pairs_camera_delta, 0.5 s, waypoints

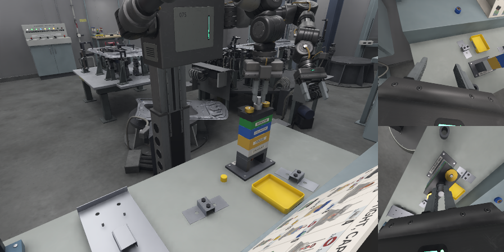R 228 -91 742, 2 89 45, 100 1 -6, 15. L 505 -115 898, 11 94 -32, -99 8 -11, 66. Base. Camera 528, -2 -89 -45

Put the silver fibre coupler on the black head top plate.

R: position x=+0 y=+2 z=+1 rotation rx=+0.6 ry=+32.4 rz=+16.1 grip=-8 | L: position x=-1 y=-1 z=+0 rotation rx=+0.0 ry=+0.1 rz=+0.0 grip=+1 | base forward=+0 left=+0 turn_left=+0.0
